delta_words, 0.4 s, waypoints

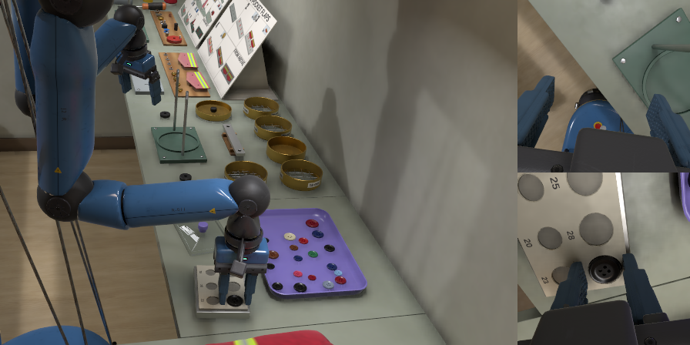R 57 834 979, 0 100 0, 99 0 12, 38. L -229 749 1670, 14 97 22, 85 0 -53, 94. Base. Camera 870, 6 50 87, 99 -12 0

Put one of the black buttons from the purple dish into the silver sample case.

R right 15 up 20 away 7 tipaway 0 open 1 L right 0 B500500500
